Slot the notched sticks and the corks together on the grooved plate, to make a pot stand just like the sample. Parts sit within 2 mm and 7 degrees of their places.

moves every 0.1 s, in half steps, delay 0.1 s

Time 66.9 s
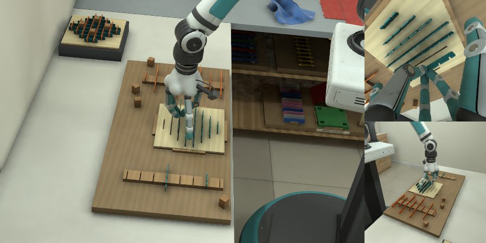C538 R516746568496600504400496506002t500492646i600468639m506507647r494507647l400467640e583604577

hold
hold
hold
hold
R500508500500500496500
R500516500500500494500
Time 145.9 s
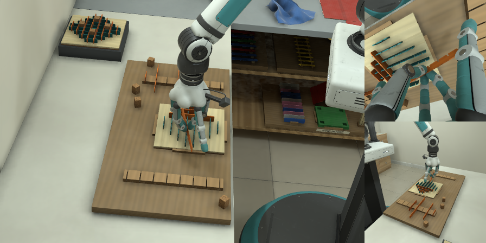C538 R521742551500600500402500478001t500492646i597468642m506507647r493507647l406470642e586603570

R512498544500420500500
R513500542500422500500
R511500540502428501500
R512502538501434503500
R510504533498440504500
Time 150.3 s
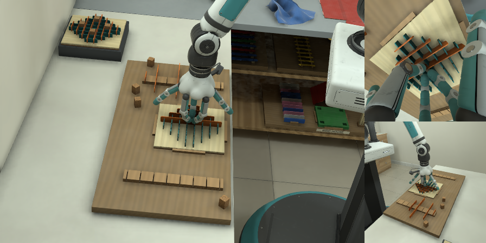C538 R525751570495600498494498400009t500488646i608465634m508510647r492510646l394466634e584603579

R503476503501502498500
R500466515501514498500i504499496
R493468536500534500500
R490478559498550499500
R488488575499560497500i502500498m499500500
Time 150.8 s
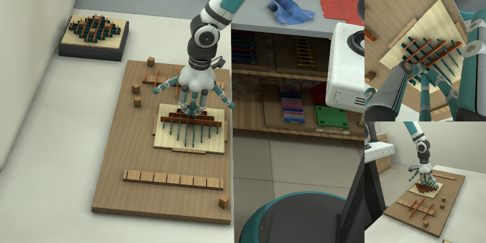C538 R525745574496600499482498402009t500488646i609464633m508510647r492510647l388464630e587600581

R486494583499566497500
R486498585501566498500
R488498584501566498500i502499498
R486498583501566498500i503499497
R486498583498566499500
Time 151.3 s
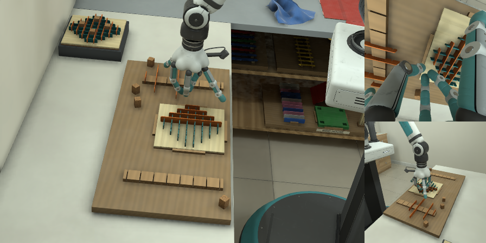C538 R521744595498600500430498428009t500488646i607466635m507510647r492510647l388464630e586601591

R486498583498566499500
R486502583501566498500
R487506581501566498500
R488518569501558498500
R493532547500546500500
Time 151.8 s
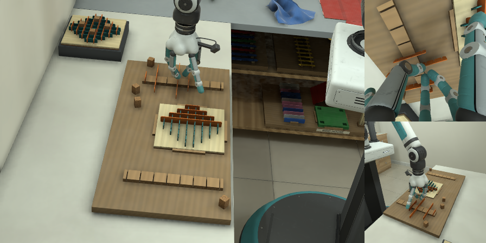C538 R516744617499600500402499482009t500488646i606466636m507510647r492510647l388464630e583605601

R499540523500530500500
R501536509
R501524503
R502510501
hold
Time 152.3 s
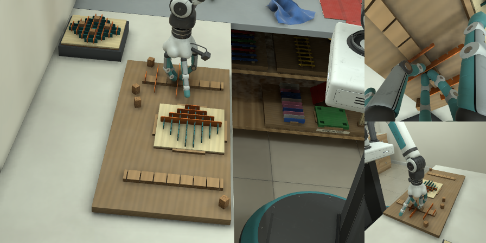C538 R515753624500600500400500506009t500488646i606466636m507510647r492510647l388464630e578612606

hold
hold
Rt500503501i507498493m497497500r502497500
Rt500504501m496495500r503496500
Rt500505500
Rt500506499m495494501r505494501
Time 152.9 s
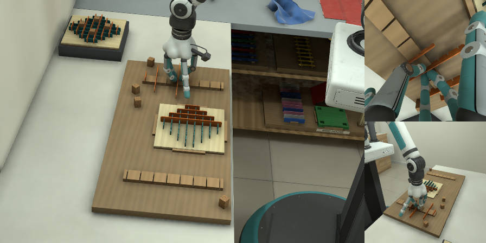C538 R515754624500600500400500506006t500490647i607465634m507509648r493509647l388464630e578612606

Rt500503498m496495499r505496500
Rt500504497i502499498m496496495r504497496l504501504
Ri500499500l506502505
Ri499500501m496497495r504498495l506502505
R502492501i499500501l505501504
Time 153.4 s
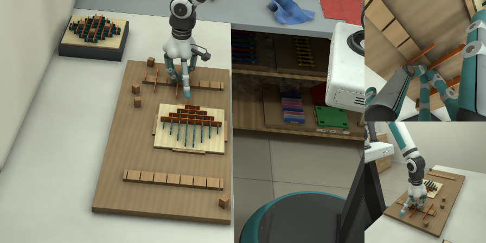C538 R515754624500600500400500506001t500492647i607465634m506506648r493506648l390464632e578612606

R502482501l506502504
R503470499500496500500i499501501l506502504
R504458495500488500500i499501501
R507458479499476502500
R509466454501460503500
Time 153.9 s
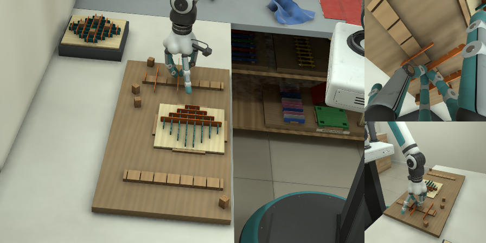C538 R515748623500600500400500502002t500492646i606466635m506507647r493507647l399467638e580609605

R513478434501448503500l501500501
R514488421501440503500
R515496417499438502500
R515498417499438502500
R515498417501440503500
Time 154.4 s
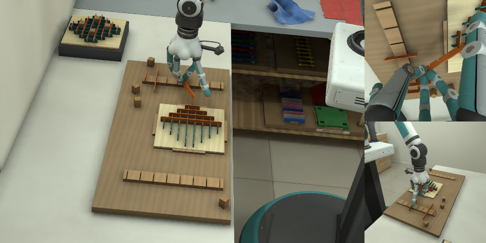C538 R518743606498600500410498456002t500492646i606466635m506507647r493507647l400467639e585602596

R515498417501440503500
R517498418499438502500
R517500418499438502500
R516500422498440504500
R515498424498444504500
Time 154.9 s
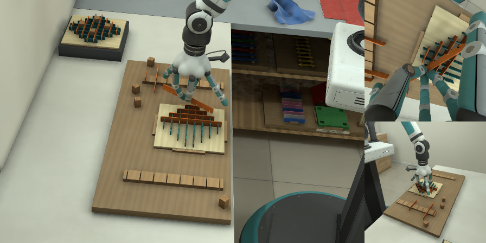C538 R522743581495600499454497411002t500492646i606466635m506507647r493507647l400467639e587599584

R514500432499448502500
R512502442499456502500
R509510458499468502500
R506516476499480502500
R504516491500490500500
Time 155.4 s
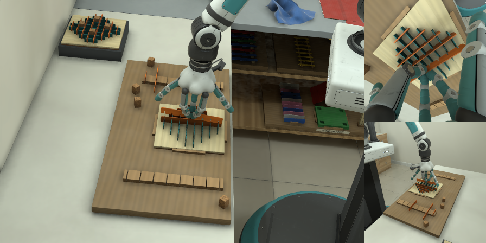C538 R525745566494600497492497400002t500492646i606466635m506507647r493507647l400467639e587600577

hold
hold
hold
hold
hold
R501504503500502500500
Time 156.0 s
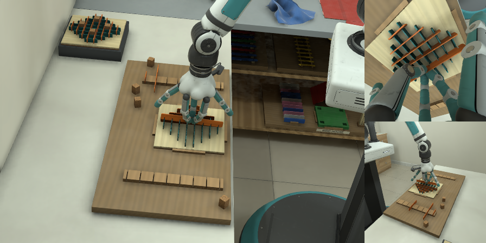C538 R525747565495600497494497400002t500492646i606466635m506507647r493507647l400467639e586601577

R501508503499502497500
R501510503
R501508503
R502508501
R502506501
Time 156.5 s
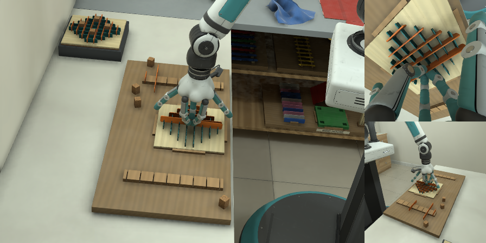C538 R525749565496600497494496400002t500492646i606466635m506507647r493507647l400467639e585602577

R502504501
R502502501
hold
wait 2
Rt500502499m498498499r502498499
Rt500501500m500499500r500499500
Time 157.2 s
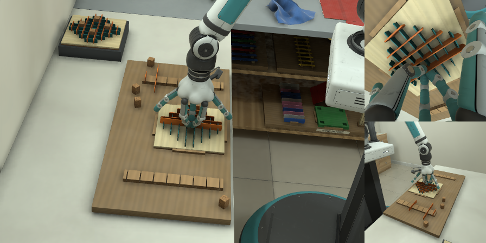C538 R525751565496600497494496400002t500492646i606466635m506507647r493507647l400467639e584603577

Rt500499500m500501500r500501500
Rr500501500
Rt500499499m501501499r500501499
Rt500498499r499501499
Rt500497500m501502500r499502500
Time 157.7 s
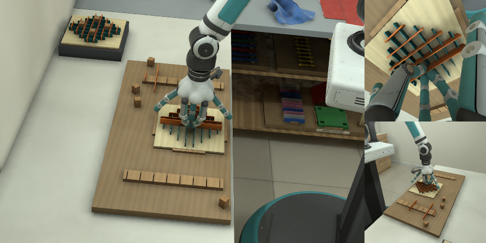C538 R525751565496600497494496400005t500491646i606466635m507508648r492508648l400467639e584603577

Rm501502500l499500499
Ri503499497r500501500l493498495
Ri505498495m500501499r501500499l490497493
Ri506498495l490497493
Ri505498496l493498494
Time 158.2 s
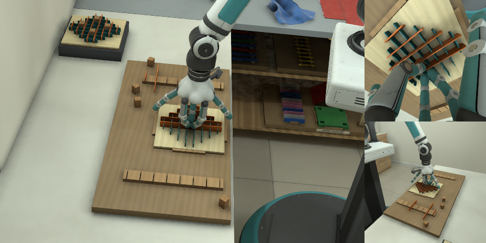C538 R525751565496600497494496400009t500488646i608465634m508510647r492510647l395466636e584603577

hold
R504490502500502500500l497499497
R504478502i501500499
R497468512500510500500
R489470530501524498500l497499497
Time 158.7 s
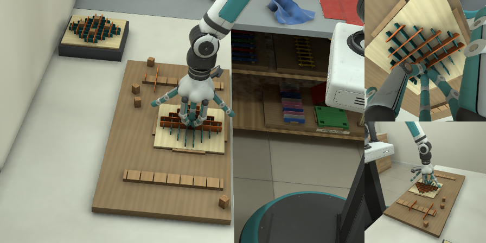C538 R525749565496600497493496400009t500488646i611464631m508510647r492509646l390464631e585602577

R479476550501538498500i502499498
R474486567501548498500
R467494577501556498500
R466498586499560497500
R463498587498562499500
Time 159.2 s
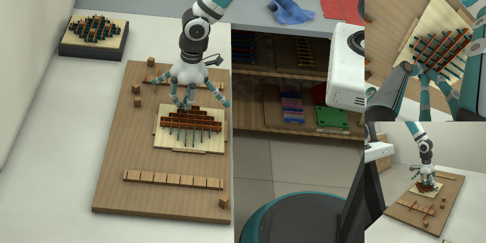C538 R519744579497600498458497409009t500488646i613463629m508510647r492509646l389464631e585602584

R464498589501562498500
R463496588501562498500
R463498587501562498500
R465498587501562498500
R464498589501562498500
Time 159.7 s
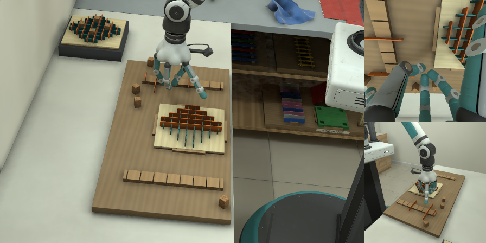C538 R508744602498600499415498448009t500488646i613463629m508510647r492509646l389464631e580607594

R464502585500560500500
R468508576500554500500
R477520560501544498500
R486534538503534499500
R495538517502520501500
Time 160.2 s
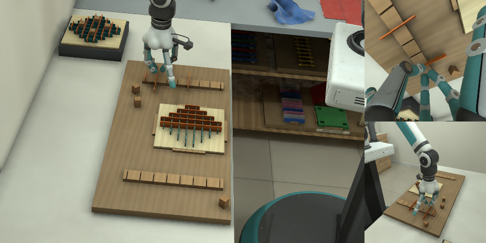C538 R499746622500600500400500496009t500488646i613463629m508510647r492509646l389464631e574616604

R500532504499508502500
R502520501
R502508501
hold
hold
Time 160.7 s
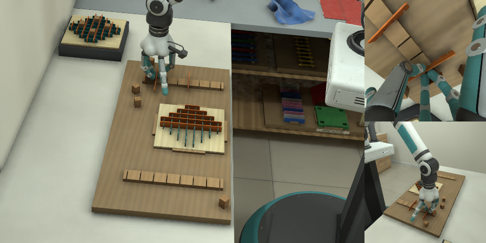C538 R498753625500600500400500506009t500488646i613463629m508510647r492509646l389464631e571622606

Rt500503500m498498500r502498500l498500498
Rt500504500m497496500r503497500
Rt500504500
Rt500505500m496495501r504496500l498499498
Rt500500501m495495501r505495502
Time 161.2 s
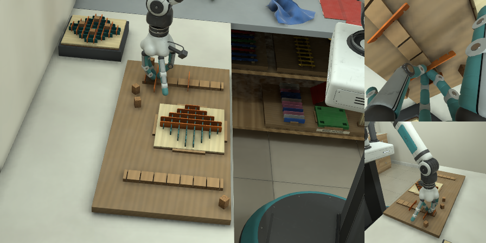C538 R498753625500600500400500506003t500491647i613463629m507508648r493508647l390465632e571621606

Rt500501499m496496500r504496501
R502500501t500504497i498501502m496496495r504497495l500499500
Ri496502504l503501502
Rt500507497i494502505m495495495r504497494l504501503
Rr504496497l504501503
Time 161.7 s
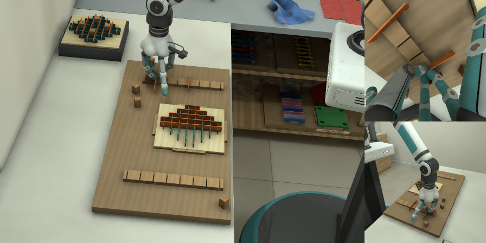C538 R498754625500600500400500506002t500492646i611464631m506507648r494507647l391464633e571622606

Rt500505498i496501503m495495497l506502505
Ri495501504l506502505
R502492501i494502504l506502504
R502482501l502501502
R503468497500496500500l501501501
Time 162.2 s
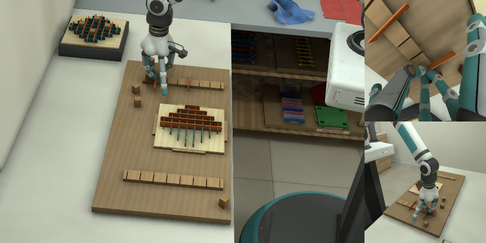C538 R498753625500600500400500506001t500493647i602467638m506507648r494507648l399467639e571621606

R506456492502488501500i498501501l501501501
R513456475502474501500l499500499
R523466451501460503500
R532480429501450503500l499500499
R537492413501442503500l501500501
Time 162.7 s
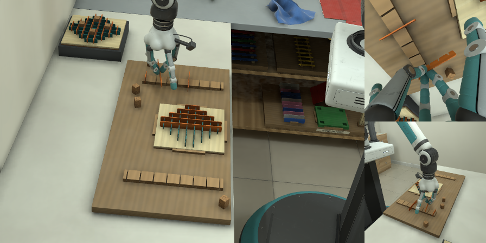C538 R501744617498600501401498483001t500493647i599468639m506507648r494507648l398467638e576613602

R539498408499438502500l502500501
R540498406499436502500
R540498404501436503500l500500499
R542498405500436504500l501500500
R542498405500436504500
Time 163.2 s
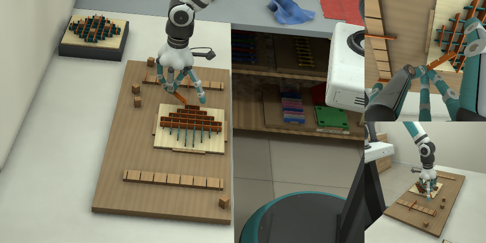C538 R511743592496600500427497432001t500493647i599468639m506507648r494507648l400467639e581605590

R540498406501436503500
R537498412499440502500
R536498420499444502500
R532500429499452502500
R528502440499460502500
